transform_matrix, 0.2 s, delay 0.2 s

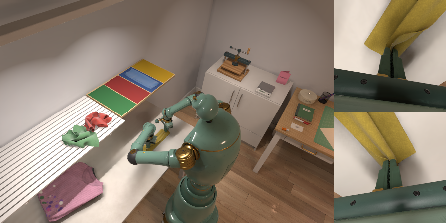R 439 -128 827, 2 -1 -100, 93 -37 2, 2. L 445 91 828, 1 1 -100, -93 -38 -1, 3. Base. Camera -220 960 2302, 37 -61 -70, -81 -58 8
right matrix: 0.369 0.929 0.017 0.439 0.929 -0.369 -0.010 -0.128 -0.003 0.019 -1.000 0.827; gripper: 0.002
left matrix: 0.379 -0.926 0.007 0.445 -0.926 -0.378 0.009 0.091 -0.006 -0.010 -1.000 0.828; gripper: 0.003
base: 0.000 0.000 0.000

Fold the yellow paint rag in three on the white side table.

right matrix: 0.595 0.803 0.019 0.453 0.804 -0.595 -0.014 -0.129 0.000 0.024 -1.000 0.810
left matrix: 0.602 -0.798 0.009 0.461 -0.798 -0.602 0.010 0.092 -0.003 -0.014 -1.000 0.812; gripper: 0.002
